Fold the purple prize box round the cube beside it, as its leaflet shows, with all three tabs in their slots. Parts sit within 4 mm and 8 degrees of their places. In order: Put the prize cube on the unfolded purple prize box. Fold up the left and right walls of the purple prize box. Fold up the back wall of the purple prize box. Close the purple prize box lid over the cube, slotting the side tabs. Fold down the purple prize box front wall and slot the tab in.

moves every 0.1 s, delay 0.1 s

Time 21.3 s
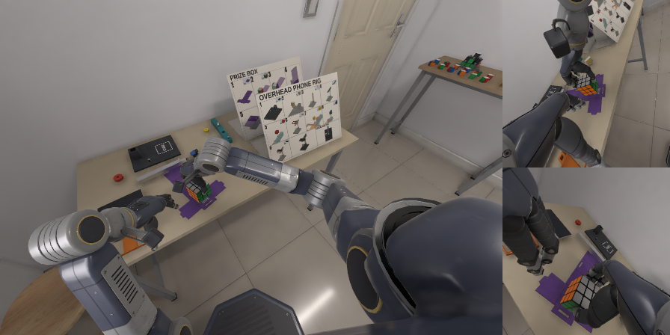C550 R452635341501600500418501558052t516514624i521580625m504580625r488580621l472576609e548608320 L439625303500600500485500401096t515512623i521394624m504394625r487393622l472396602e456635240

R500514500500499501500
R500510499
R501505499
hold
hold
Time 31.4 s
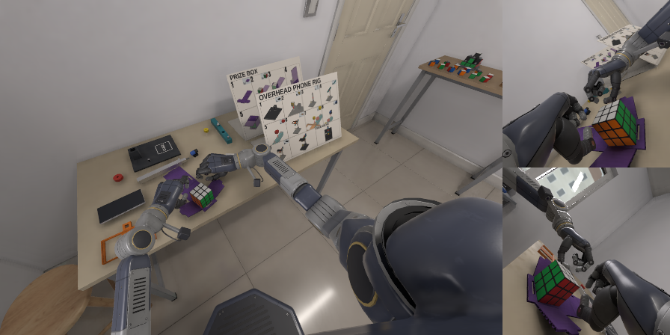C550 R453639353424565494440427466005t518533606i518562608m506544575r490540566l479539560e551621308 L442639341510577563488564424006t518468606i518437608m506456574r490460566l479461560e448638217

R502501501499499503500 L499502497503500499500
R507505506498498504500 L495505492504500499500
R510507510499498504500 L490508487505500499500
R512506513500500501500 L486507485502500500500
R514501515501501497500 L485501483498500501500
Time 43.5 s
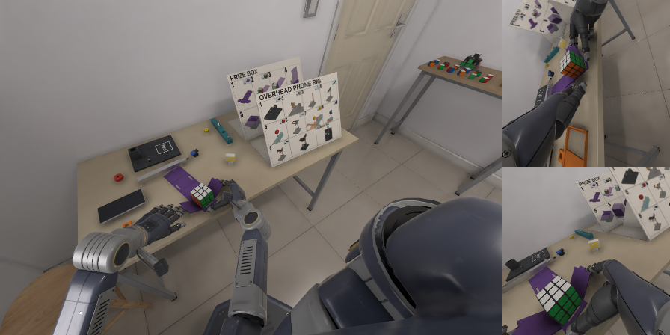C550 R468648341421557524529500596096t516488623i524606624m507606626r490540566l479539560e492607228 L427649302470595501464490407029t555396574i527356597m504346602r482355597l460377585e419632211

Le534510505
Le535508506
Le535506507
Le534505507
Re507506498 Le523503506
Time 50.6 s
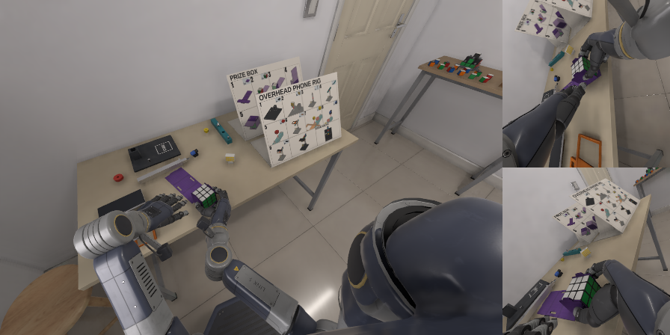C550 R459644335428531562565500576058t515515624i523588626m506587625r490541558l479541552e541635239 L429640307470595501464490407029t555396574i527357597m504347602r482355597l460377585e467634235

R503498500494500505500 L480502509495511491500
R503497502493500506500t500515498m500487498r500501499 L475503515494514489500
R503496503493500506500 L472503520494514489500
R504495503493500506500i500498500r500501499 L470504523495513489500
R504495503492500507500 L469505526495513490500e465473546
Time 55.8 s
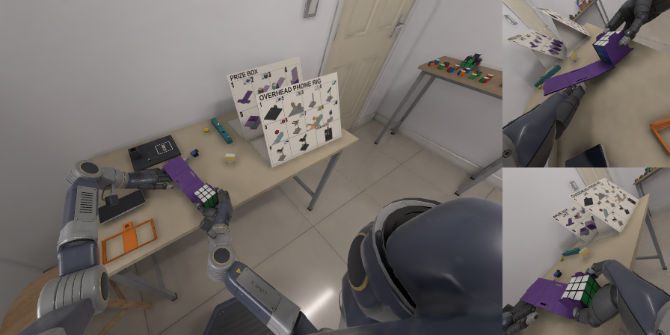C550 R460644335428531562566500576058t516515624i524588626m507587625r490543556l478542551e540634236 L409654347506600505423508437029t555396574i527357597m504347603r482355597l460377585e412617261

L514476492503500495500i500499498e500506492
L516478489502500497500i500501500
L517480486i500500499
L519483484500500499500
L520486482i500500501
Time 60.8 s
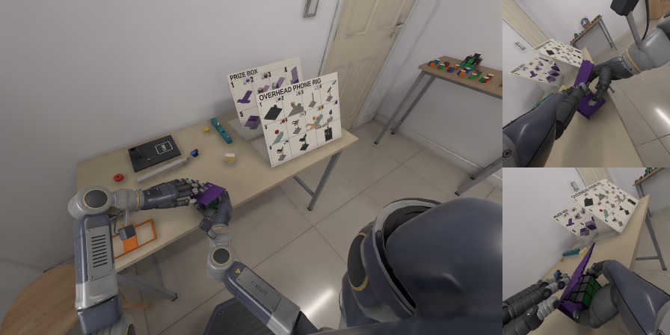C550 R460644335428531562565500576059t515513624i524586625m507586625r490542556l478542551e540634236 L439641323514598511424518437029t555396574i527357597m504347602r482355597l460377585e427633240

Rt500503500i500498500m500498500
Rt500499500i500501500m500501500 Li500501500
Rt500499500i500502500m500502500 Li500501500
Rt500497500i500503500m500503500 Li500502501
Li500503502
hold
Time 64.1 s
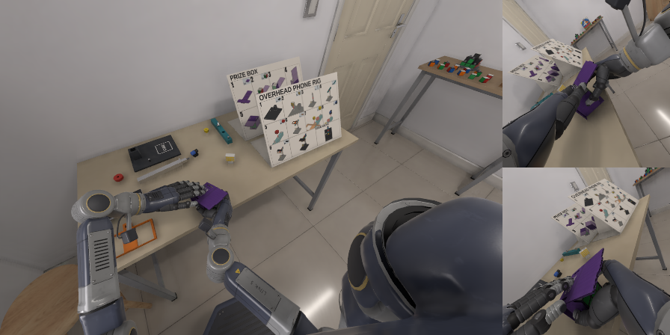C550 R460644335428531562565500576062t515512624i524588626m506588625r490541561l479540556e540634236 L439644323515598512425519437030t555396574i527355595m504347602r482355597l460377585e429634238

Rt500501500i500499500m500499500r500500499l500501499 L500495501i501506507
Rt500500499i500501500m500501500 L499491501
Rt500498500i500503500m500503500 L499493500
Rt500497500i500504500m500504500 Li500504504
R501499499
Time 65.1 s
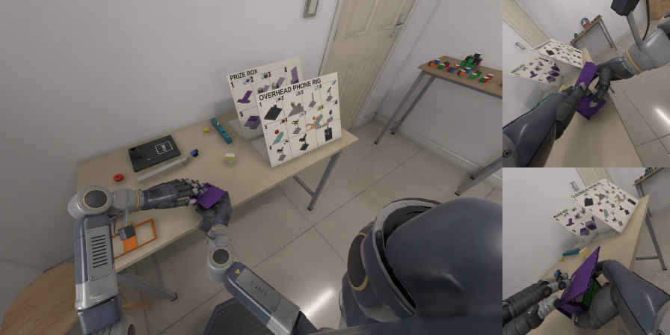C550 R460644335428531562565500576069t515507624i524591625m506590625r490540564l479539558e540634236 L439641323514598511424518437027t555396574i527361601m504347602r482355597l460377585e427633240

Rt500510500 Li500500499
Rt500505500i500498500r500500497 Li501499498
Rt500502500r500500497l501500498 Li501499499
Rt500501500r500501498l500501498 Li501499499
Rm500499500
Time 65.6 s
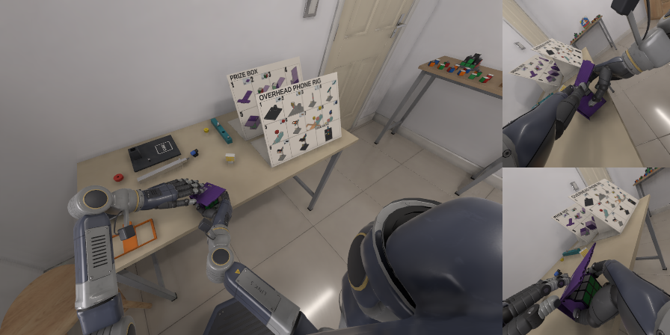C550 R460644335428531562565500576061t515513624i524589625m506589625r490540562l479539556e540634236 L439641323514598511424518437029t555396574i526358597m504347602r482355597l460377585e427633240

Rt500501500i499500500r500500501l500500501 Li501501501
Rt500501500i499500500r500500501l500499501 Li501501502
Rt500499500i500501500m500501500
Rt500498500i501502500m500502500r500500499 Li501500501
Rt500498500i501502500m500502500 Li501500500
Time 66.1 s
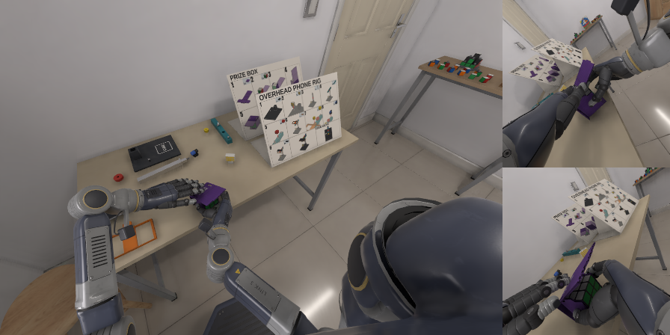C550 R460644335428531562565500576063t515512624i523590625m506589625r490541562l478539556e540634236 L439641323514598511424518437029t555396574i526357598m504347602r482355597l460377585e427633240

Li501499499
Ri500501500m500501500
hold
Li501501500
Li501500500
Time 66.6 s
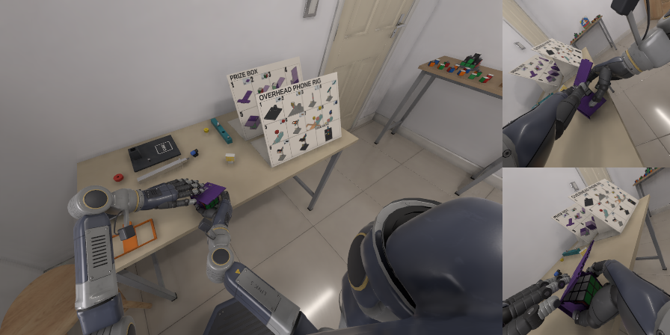C550 R460644335428531562565500576067t515510624i524592625m506591625r491541561l478539556e540634236 L439641323514598511424518437030t555396574i527356596m504347602r482355597l460377585e427633240

Li502500499
Li501501501
Li501501500
Li501502502
hold
R500500499t500497500i500498500m500498500r500500505l501500504
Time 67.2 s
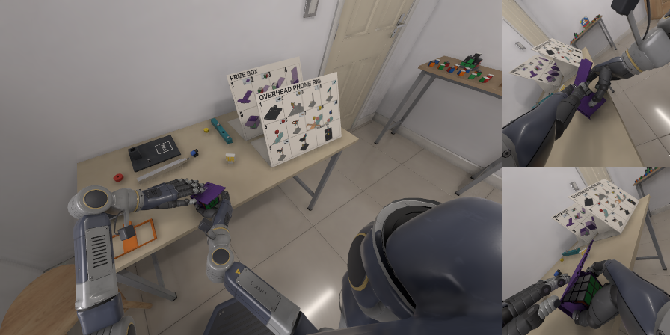C550 R460644335428531562565500576067t515510624i524592625m506592625r491541561l478539556e540634236 L439641323514598511424518437029t555396574i527356596m504347602r482355597l460377585e427633240

Ri500495500m500495500 Li501502503
Ri500499500 Li501502503
Rt501504500i499499500m500499500l500500499
Rm500501500r499500498
Rl500500498 Li500501501
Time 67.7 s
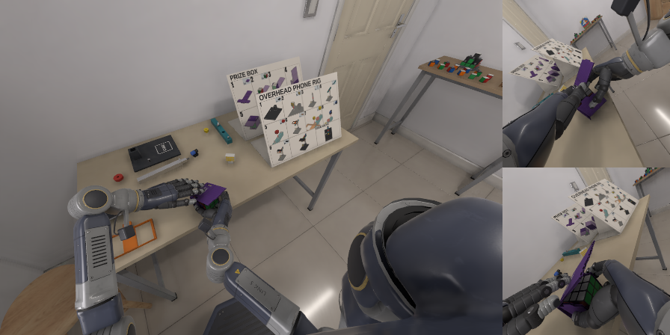C550 R460644335428531562565500576066t515509624i524590625m507589626r490541566l479539559e540634236 L439641323514598511424518437029t555396574i527357597m504347602r482355597l460377585e427633240

Rt500503500i500499500m500498500r500500498
Rl500500499
Rr500500499
Rt500503500 Li500501501
Ri500498500
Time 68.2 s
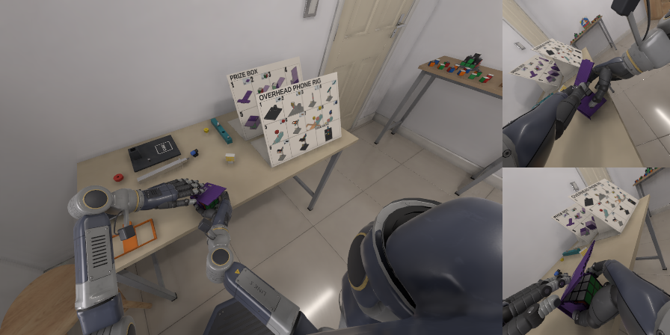C550 R459644335428531562565500576065t515510624i523590625m507589626r490540563l478539557e540634236 L439641323514598511424518437029t555396574i527357597m504347602r482355597l460377585e427633240

Rt500504500i500497500m500497499r500501499l501501499 Li500501500
Rt500503500i500498500r500501498l501501498
Rm500499500
hold
Rt500501500r500500501l500500501 Li499500500
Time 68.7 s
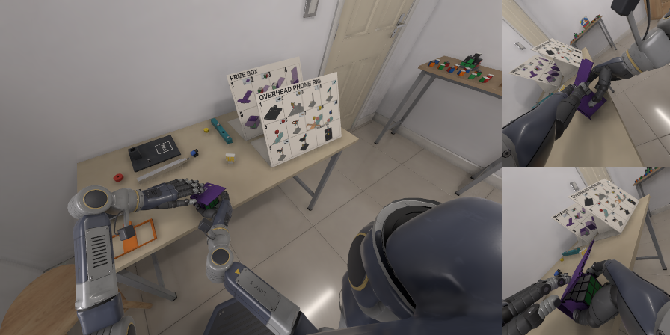C550 R459644335428531562565500576061t515512624i524588625m507588625r490541561l479540555e540634236 L439641323514598511424518437029t555396574i527357596m504347602r482355597l460377585e427633240

hold
Rr500499502l500499502
Ri500501500 Li500500501
Ri500500501m500498500
Rt500508499i500496500m500494499
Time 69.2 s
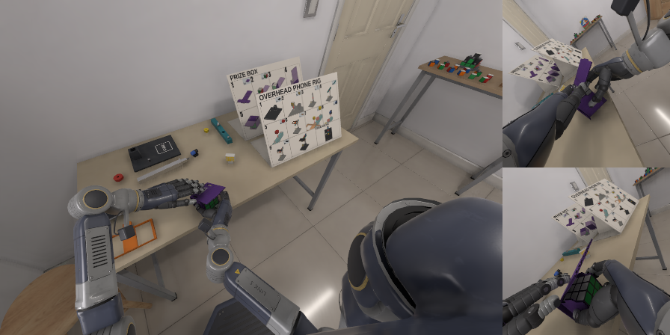C550 R460644335428531562565500576062t515512624i524589625m507588625r490540563l479539557e540634236 L439641323514598511424518437030t555396574i526356596m504347602r482355597l460377585e427633240

Rt501518498i499490500m500490499r500501498l500501499 Li501502503
Rt501528494i499485499m499485497r500500497l501501498
Rm499485498r500500497l501501498
R501499499i499486499m499484498r500500497l501501498 Li500502502
Rt501524495m500485498l500500498 Li500502502
Rt501522496i500488499m500489498r500501497l500500498
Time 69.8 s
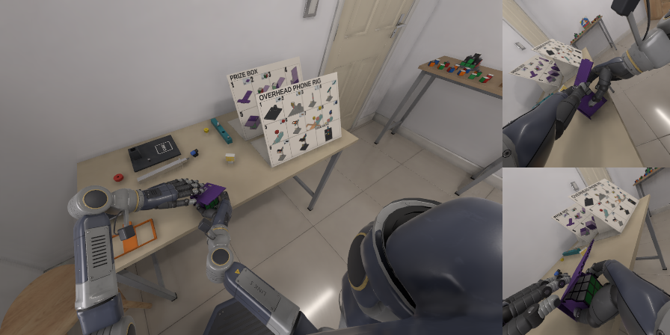C550 R460644335428531562565500576057t514515624i523586625m506587625r490541560l479541555e540634236 L439641323514598511424518437029t555396574i527357597m504347602r482355597l460377585e427633240

Rt501518497i500491500m500491499l500500498 Li500501501
Rt501514498i500493500m500493499
Rt500507500i500497500m500497500
Rt500499500i499500500m500499500r500499501l500500501
Rt500499500i500501500m500501500
Rt500498500i500503500m500503500
Rt500498500i500503500m500503500
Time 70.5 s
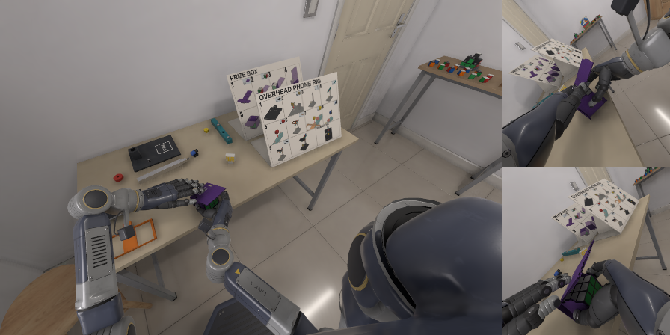C550 R460644334428531562565500576062t514512624i523588625m506588625r490540558l478541553e540634236 L439641323514598511424518437029t555396574i527357597m504347602r482355597l460377585e427633240

hold
hold
R500500499
Rt501500500m500499500r500500503l500499502 Li500501501
Rt501502500i500499500r500500508l501498506
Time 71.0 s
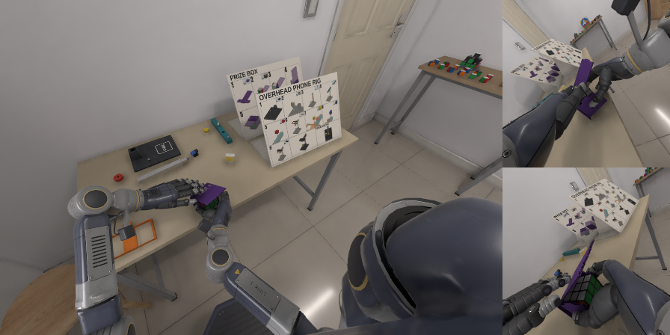C550 R459644334428531562565500576067t514509624i523591625m506591625r490540559l478541553e540634236 L439641323514598511424518437029t555396574i527357597m504347602r482355597l460377585e427633240

Rt501506500i500496500m500497500r500500505l501499504
Rr499501500l500501500
Rt500506500m500497500r500500497l500500498
Rt500503500m500497500r500500497l500500498
Rt499501500m500498500r500501498l500500498
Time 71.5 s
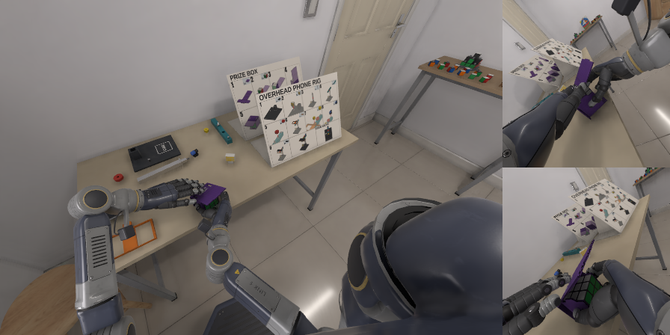C550 R459644334428531562565500576061t515513624i523589625m506589625r490540562l479539556e540634236 L439641323514598511424518437029t555396574i527357597m504347602r482355597l460377585e427633240

Rr500501500l500501500 L502503499
Rt499500500m500499500 L503508498
Ri500499500r500500502l501500502 L503508498
hold
Rr500499502 L501502499i499502502
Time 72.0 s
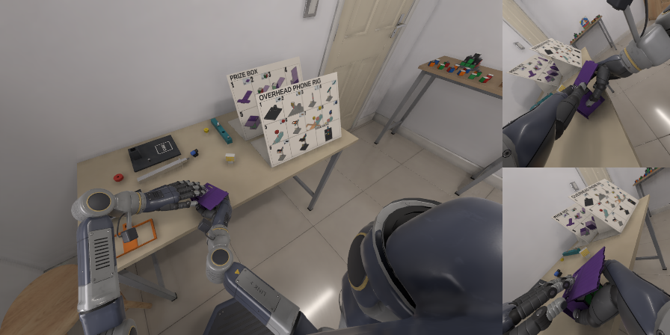C550 R459644334428531562565500576061t514513624i523588625m506589625r490541562l479540557e540634236 L439644323514598512424518437030t555396574i527356596m504347602r482355597l460377585e428634239

Rl500499501
Rt500499500
Rr500500501l500500501 L500498500i500503504
Ri501500500 L499494501
Ri501500500m500499500 L500494501i500503504
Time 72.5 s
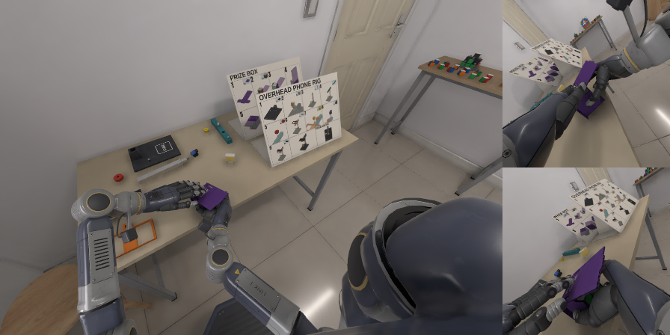C550 R459644334428531562565500576062t514511624i523588625m506589625r490540564l479539558e540634236 L439643323514598511424518437029t555396574i527356596m504347602r482355597l460377585e428634239

Rt500501500i499500500m500501500r500500499l500500499
Rt500499500i499501500m500502500
Rm500501500 L500500499
Ri500501500 Li500501501
Rt500501500
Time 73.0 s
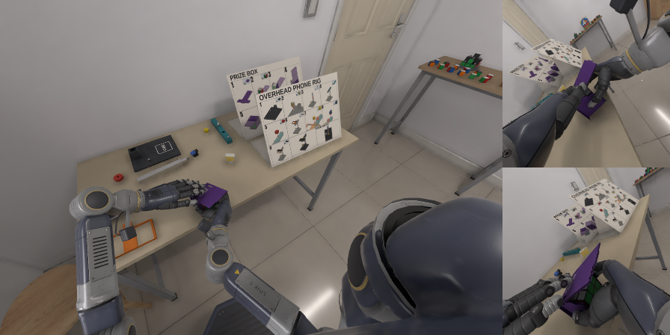C550 R459644334428531562565500576066t514510624i523590625m507590625r490540564l479539557e540634236 L439642323514598511424518437029t555396574i527357598m504347602r482355597l460377585e428634240

L501501499
L502503499
L502504499
Rt500502500 L502504498
L501503499
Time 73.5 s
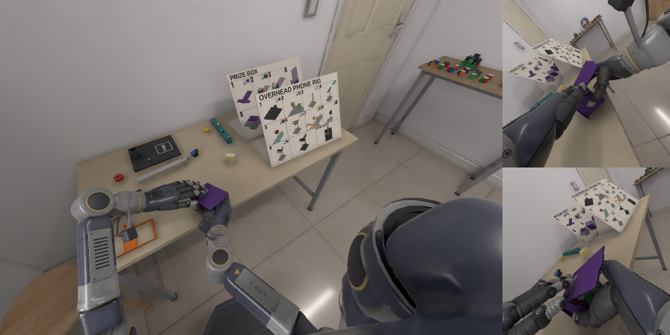C550 R459644334428531562565500576066t514510624i523591625m507590625r490540563l479539557e540634236 L439643323514598511424518437029t555396574i527356597m504347602r482355597l460377585e428634239

L501502499
Ri500499500
Rt500502500 Li501503503
Li501504503
Rt500503500 L501501500
L501502500i501504504
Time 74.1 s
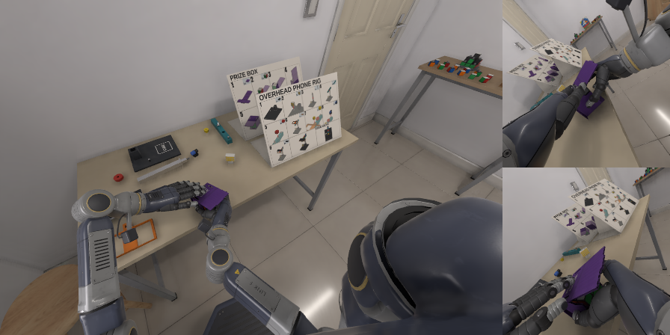C550 R459644334428531562565500576066t514510624i523590625m507590625r490540563l479539557e540634236 L439644323514598512424519437029t555396574i526356595m504347602r482355597l460377585e429634239

Li501505506
L501502499
Li501506507
Rt501503500 Li501504505
hold
Ri500499500 Li501505505
Li501505506
hold
Rt501501500i501498501m500498500r500500503l500500502
Rt501503500i500497501r500500502 Li502506506
Rt501507500i500495501m500496500r499500500l501500500
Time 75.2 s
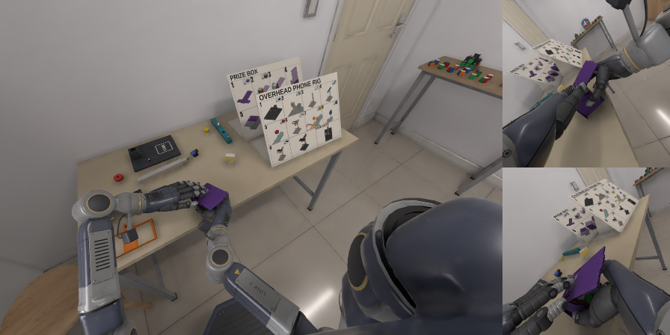C550 R459644334428531562565500576065t515510624i524590626m507590625r490540565l478539558e540634236 L439644323515598512425519437030t555396574i526356596m504347602r482355597l460377585e429634239

Rt501510500i500494500m500495500r500500497l501500497 Li502506506
Rr500500497 Li502506507
Rt500508499i500494499m500495499r500500497l501500497 Li501506507
Rt500508499i499494500m500495499r500500497
Rt500507499i499495500l500500498
Rt500505499i500496500m500497500r500500497l500500498 L501502499
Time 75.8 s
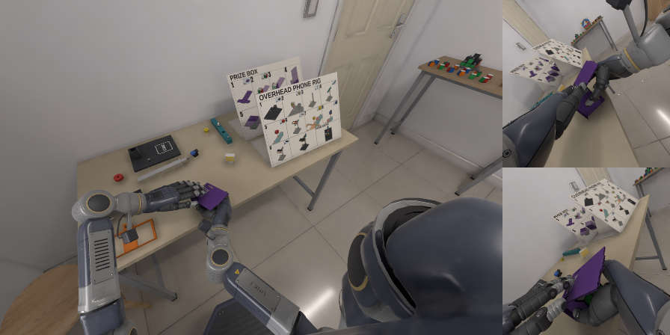C550 R459644334428531562565500576059t515514624i524587625m507588625r490540561l479539555e540634236 L439644323515598512425519437029t555396574i527356596m504347602r482355597l460377585e429634238

Rt500503500i500497500m500498500r500501498l500501498
Rt500502500i500498500m500499500l500501499
Rt500501500r499501501l500501501
Ri500499500r499501502l500500502 Li501507507
Rt500502500i500498500r500500503l500500502
Rt500503500 L501499499
Rr500500501 L500495500
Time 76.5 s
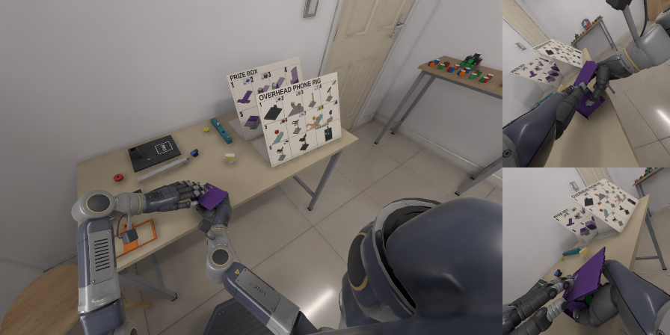C550 R459644334428531562565500576061t515513624i524588625m507588625r490541561l479540555e540634236 L439644323515598512425519437029t555396574i527357597m504347602r482355597l460377585e429634238

Rt500501500i500499500m500499500r500500499 L500495500
Rt500499500i500501500m500501500
hold
L500500499i500503503
Li500502502
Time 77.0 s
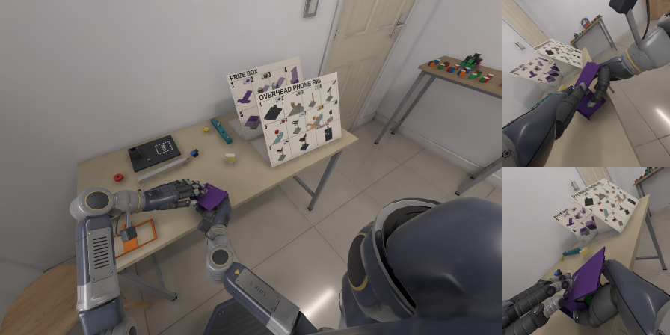C550 R459644334428531562565500576063t515512624i524589625m507589625r490541561l478540555e540634236 L439642323514598511424518437027t555396574i527360600m504347602r482355597l460377585e428634240

hold
Li500501501
hold
L501502499i500500501
L501504499i499500501
Rt500501500 L502505499i499500500
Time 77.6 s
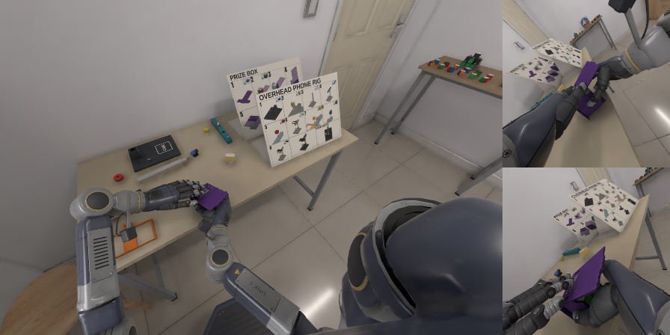C550 R459644334428531562565500576063t515511624i524589625m507589625r490541561l478540555e540634236 L439643323514598511424518437029t555396574i527358599m504347602r482355597l460377585e428634239

L502506499i500500499
L502506499
Li501502503
Li501503504
Li501504505
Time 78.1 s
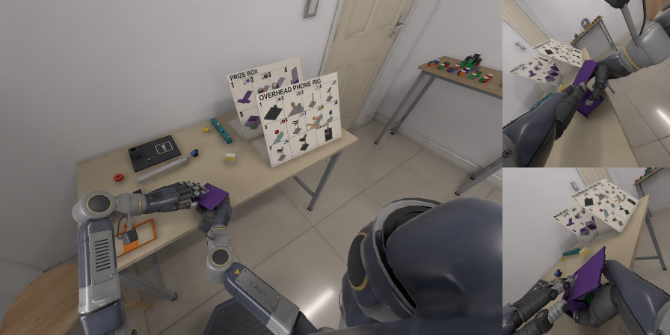C550 R459644334428531562566500576063t515512624i524590625m507590625r490541561l478540555e540634236 L439644323515598512425519437031t555396574i526354594m504346601r482355597l460377585e429634238

hold
Rm500499500 L501499500i501504505
Ri500498500 L501495500i501503503
L501495500i501504504
R500499499 Li501502501
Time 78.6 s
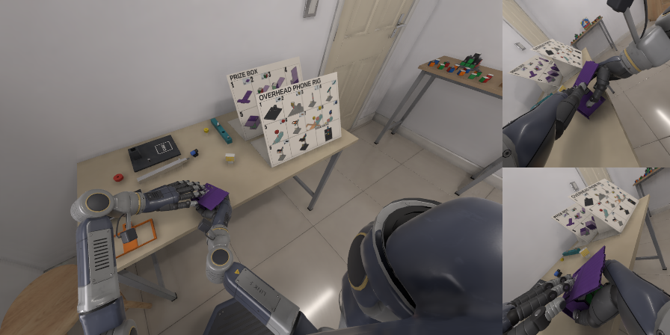C550 R459644334428531562565500576063t515512624i524589625m507590625r490541561l478540555e540634236 L439643323515598512425519437028t555396574i526358599m504347602r482355597l460377585e428634239

R500499498m500499500 L500501499i501501500
L500503499i501500499
L501505499i501500498
L501507499i501500498
L501506499i501499497
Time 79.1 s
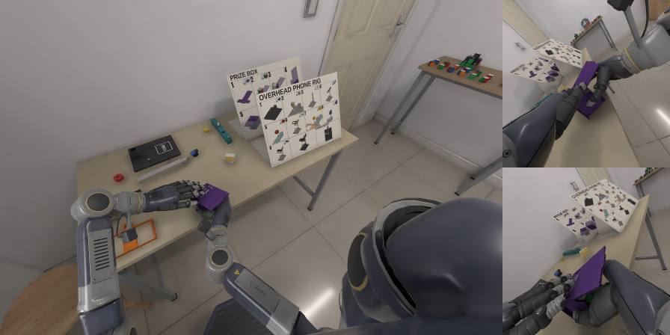C550 R459644334428531562565500576063t515512624i524589625m507589625r490541561l478540555e540634236 L439643323515598512425519437029t555396574i526357598m504347602r482355597l460377585e428634239

Li501500498
Li502499496
L502503499
Li502498495
Li501503501
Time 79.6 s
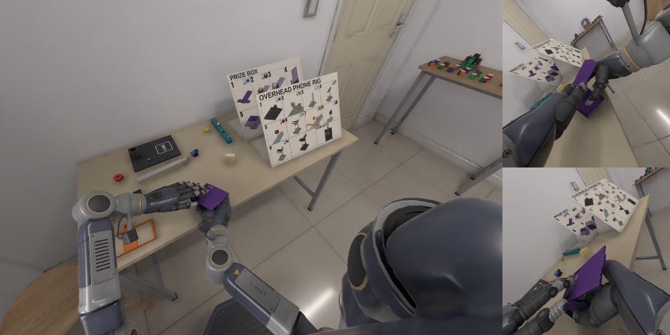C550 R459644334428531562565500576062t515512624i524589625m507589625r490541561l478540555e540634236 L439645323515598512425519437031t555396574i527354592m504346601r482355597l460377585e429634238

Li501501501
Rm500499500 L502501500i500501502
R501500500i499499501 L502502500i500501503
L502502499m501502502
L502502499i500503504
Ri500499500 Li500503504m501502503
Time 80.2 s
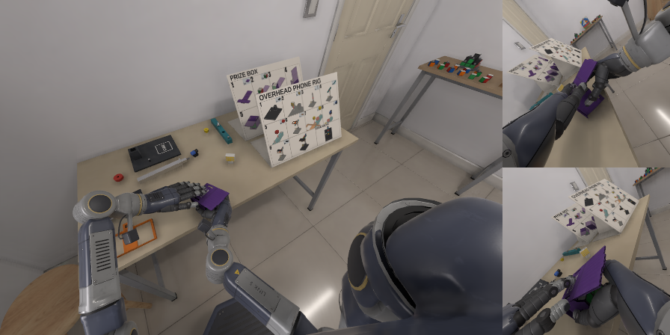C550 R459644334428531562565500576062t515512624i523589626m507589625r490541561l478540555e540634236 L439645323514598512425519437031t555396574i527354592m504346601r482355597l460377585e429634238

Li500503505m501502503
Li500504505
Li500505506m501503503
Ri501500499
Rt500497500i501502499m500497500r500499505l500499504 Li500505506
Rt500501500i500501500m500499500 L501501499i500505507
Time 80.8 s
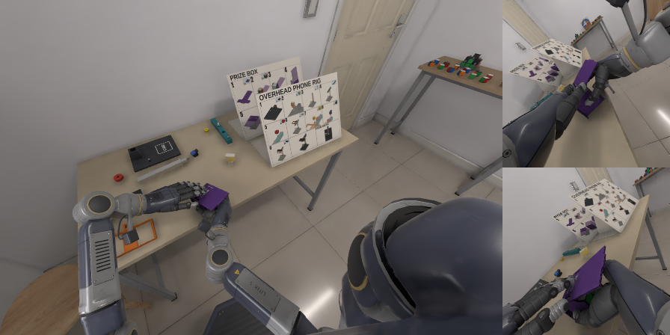C550 R459644334428531562565500576062t515512624i523588626m507589625r490541561l478540555e540634236 L439645323515598512425519437030t555396574i527354593m504347602r482355597l460377585e429634238

Rt501506500i500498501m500497500r500500503l501499502 L501499499i500506507m502502502
Rt501511499i500495500m500495499r500500497l501500497 L501498500i500504505
Ri500496500r500500497l501501497 Li500505505
Ri500496500m499494500r500500497 Li500504505
Rt500507499i500497500m499495500r500500497l500500498 L501501499
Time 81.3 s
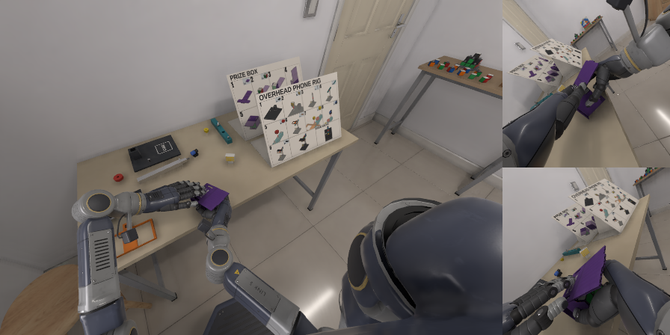C550 R459644334428531562565500576059t515514624i524588625m507588625r490540562l479540556e540634236 L439644323515598512425519437029t555396574i527356596m505348603r482355597l460377585e429634239

Rt500504500i500498500m500496500l500500498
Rt500503500i500499500m500497500r500501498
Rt500502500m500498500
Ri499500500r499501501l500500501 Lm500499500
hold
Rt501504500i500499500m500497500r500500502 L501499499m500499499
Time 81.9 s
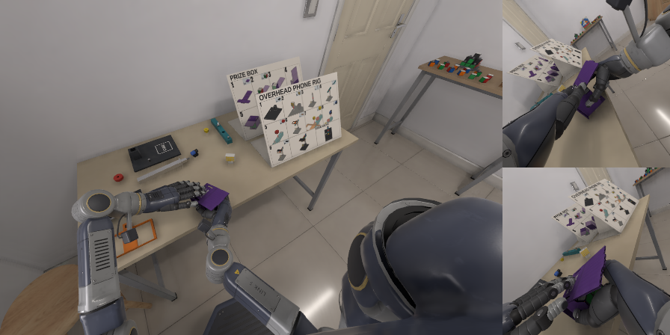C550 R459644334428531562565500576060t515513624i524588625m506588625r490541560l479540554e540634236 L439644323515598512425519437029t555396574i527356596m505347603r482355597l460377585e429634239

Rr500500501 L501496500i500504504m499499498
Rt500502500i500499500m500499500 L501495500m499498497
Rt500499500i500501500m500501500r500500499 Li500503503m500498498
L500499499m500498497
hold
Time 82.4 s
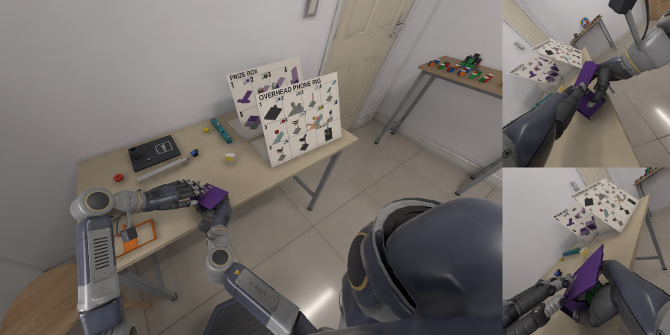C550 R459644334428531562565500576061t515512624i524588625m507588625r490541561l478540555e540634236 L440642323514598511424518437028t555396574i526358598m504348604r482355597l460377585e428634239

R500499499 Li501502501m500499498
Li501501501m500500499
hold
Lm500500501
L501502499
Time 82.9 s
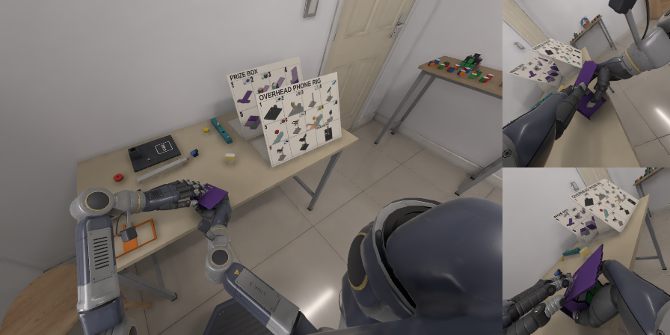C550 R459644334428531562565500576063t515511624i524589625m507589625r490541560l478540555e540634236 L439642323514598511424518437028t555396574i527358598m504347601r482355597l460377585e428634239

L502504499i501501501
Rt500501500 L502506499i501500501m500500499
L502506499m500499498
L501504499i500501501m500500499
L501502499i500504504
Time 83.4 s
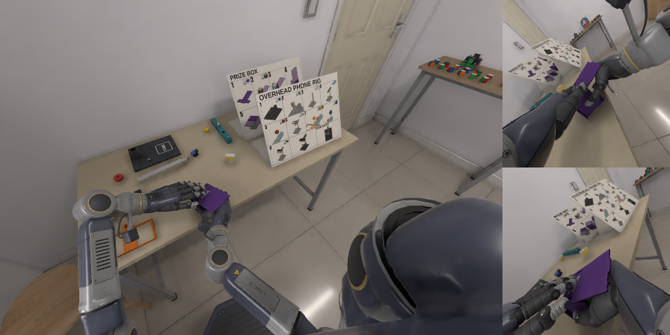C550 R459644334428531562566500576063t515512624i524589625m507589625r490541560l478540555e540634236 L440644323514598511424518437030t555396574i527356597m504346601r482355597l460377585e429634238

Rm500499500 Li500502501m500501501
Ri499499500
Rt500499500i499501500m500501500 Li501500499
Rt500487500i499508500m500508500r500500502l500500501 Li501500499
Rt500485500i500510500m500510500l500500502 L501502499i501500498
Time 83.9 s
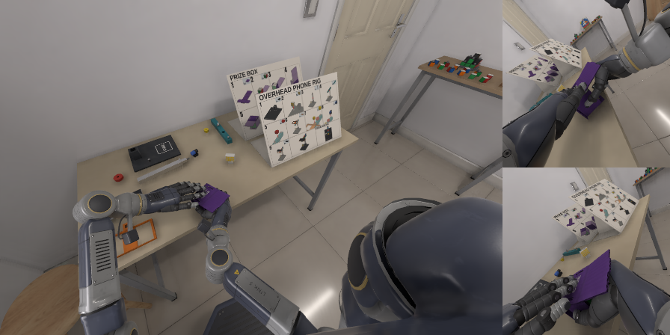C550 R459644334428531562565500576063t514512624i523590625m507590625r490541560l478540555e540634236 L440644323515598512424519437029t555396574i527357598m504347602r482355597l460377585e429634238

Rt501486499i501505500m500505500r500499503 Li501500498
Rt501491499i501498500m500498500r500500502l500500502 Li501500498
Rt501495499r500500502e505502507 Li501500498
Rt501498500r500500502l500500502e512506518 Li501500497
R501500499t501501500i500499500r500500502e515507525 Li501499496
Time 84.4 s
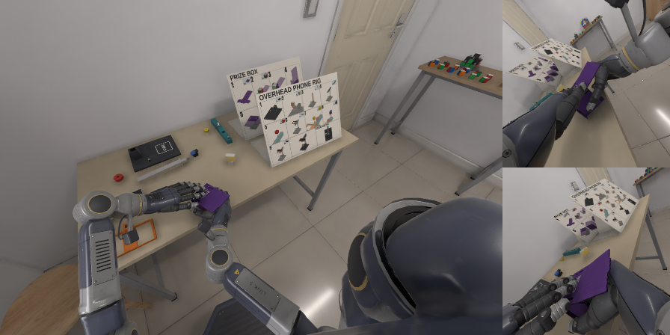C550 R459644334428531562565500576087t515493624i524595626m507595625r490540564l478540558e541634237 L440645323515598512425519437029t555396574i527357597m504347602r482355597l460377585e429634238

Rt500503500e514506526
Rt500504500l501499501e512505524 Li501498495m500501501
Rt499504501e509504520 Li500500499m500501502
Re507502516 Li500501503
Re505501513 Li499502505
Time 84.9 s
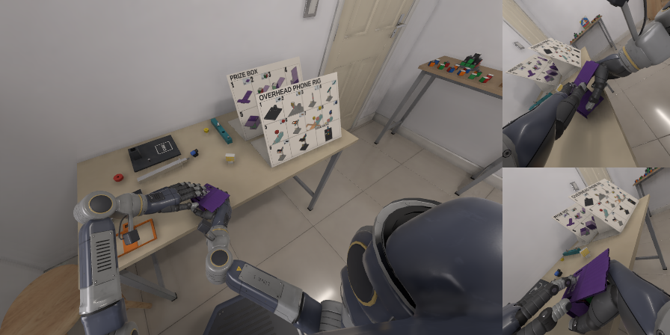C550 R459644334428531562565500576083t515497624i524594626m507595625r490540566l479539560e548637249 L440645322514598512424518437031t555396574i528354591m504345600r482355597l460377585e429634238

Rt500501500 Li499502505
Re503501508 Lm501502503
hold
R501499499 L501501500i499503504m501503503
R505500497 Lm501505505
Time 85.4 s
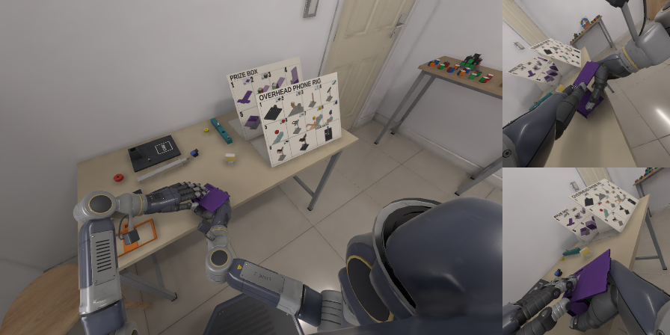C550 R459644334428531562565500576081t515499625i524594626m507595625r490540566l479539560e549638254 L440645322514598512424518437030t555396574i527355595m504346601r482355597l460377585e429634238

R511500492e506497480 L501502500m501504503
R519500486 L500502499500500502500m501501501
R527499479t500501500 L500501497502498505500i499503503m501501501
R532498475 L500500496504497508500
R532495474499500498500 L500500496506496509500i499502502
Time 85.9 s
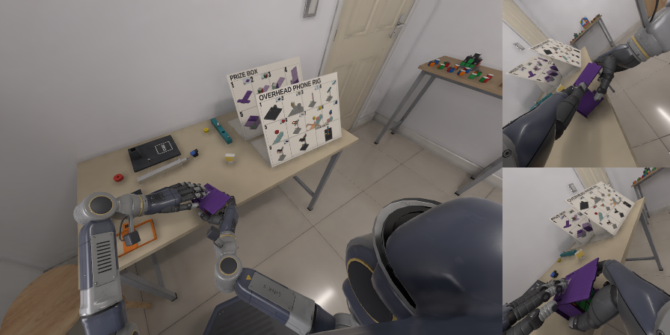C550 R467644328428531562565500576081t515499625i524594626m507595625r490540566l479539560e553634239 L440645322512598514425518437030t555396574i527356596m504346601r482355597l460377585e430635237

R528493476496500495500 L500501497505497508500i500502502
R520491482493500491500t500499500
R512490488491499488500 L499502499501500502500
R507489492489499487500 L499503499500500501500i501502503
R504489494489499487500 L499503499
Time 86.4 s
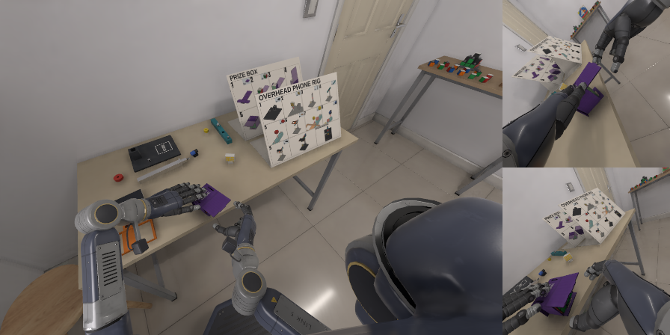C550 R480640318432546558565499576081t515499625i524594626m507595625r490540566l479539560e560625222 L439645322502598521425516435029t555396574i526356596m505347602r482355597l460377585e433636233

R501488497489498487500 Li500503503
R498488498489498487500 L500502499
R494488497489498487500e475519533 Lm500502503
R492489495489498487500e473519540 Li501503504
R493490494491498488500e473514535
